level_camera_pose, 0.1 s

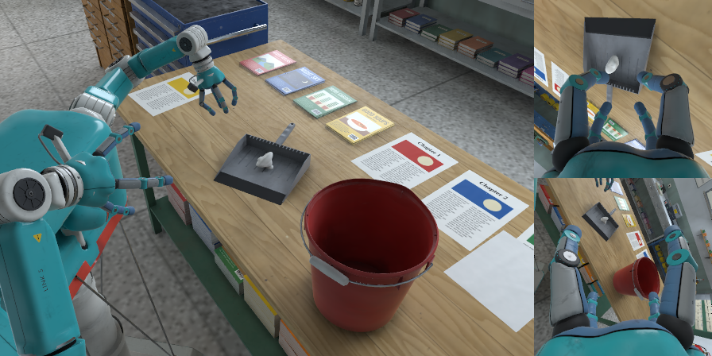R -225 489 580, 44 44 78, 89 -8 -45, 126, tips 0 -73 123, 72 0 123, 0 72 123, -72 0 123. L -132 748 1186, 37 91 -20, -89 28 -37, 54, tips 0 34 123, 34 0 123, 0 -34 123, -34 0 123. Camera 964, 0 66 75, 100 0 0
R444622395544544578589492455126t500500500i500500500m500500500r500500500 L467687547537591480411528463054t500500500i500500500m500500500r500500500

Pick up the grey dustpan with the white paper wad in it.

L469698551535593491412530464056i501500500m500499500r499500500
